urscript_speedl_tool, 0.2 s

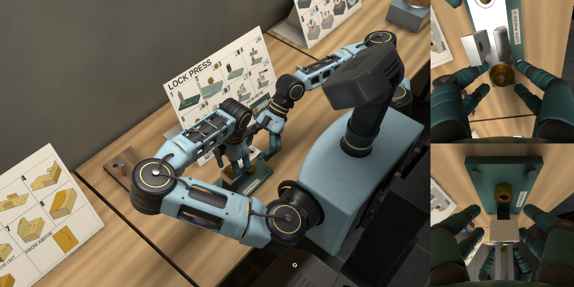R 126 1062 834, -43 77 -48, 74 0 -67, 56, tips 19 -36 131, 19 36 131, -19 30 129, -19 -35 131. L 47 1021 743, -1 100 0, 60 0 -80, 36, tips 19 26 131, 19 -26 131, -19 -26 131, -19 26 131. Base. Camera 1156, 0 78 63, 100 0 0

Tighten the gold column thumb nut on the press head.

speedl(in_tool([0.000, 0.002, -0.012, 0.00, 0.00, 0.00]), a=5) # right
rq_move(127) # right
set_thumb([0.000, 0.000, 0.000]) # right
set_index([0.000, 0.000, 0.000]) # right
set_middle([0.000, 0.010, 0.006]) # right
set_ring([0.000, 0.000, 0.000]) # right
speedl(in_tool([0.002, 0.001, -0.018, 0.00, 0.00, 0.00]), a=5) # left
rq_move(174) # left
set_thumb([0.000, 0.000, 0.000]) # left
set_index([0.000, 0.000, 0.000]) # left
set_middle([0.000, 0.000, 0.000]) # left
set_ring([0.000, 0.000, 0.000]) # left
set_base([0.000, 0.000, 0.00])
